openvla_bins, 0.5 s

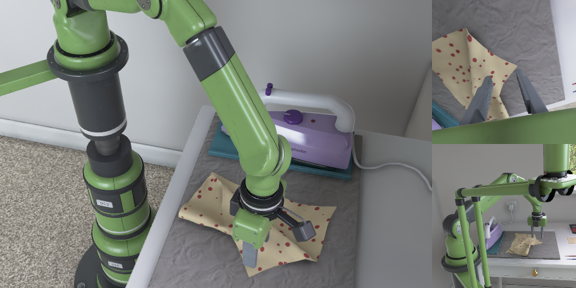R 69 182 839, 1 71 70, -43 63 -64, 46. Camera 769, 0 -71 -70

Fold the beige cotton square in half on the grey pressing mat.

130 146 144 128 126 126 113
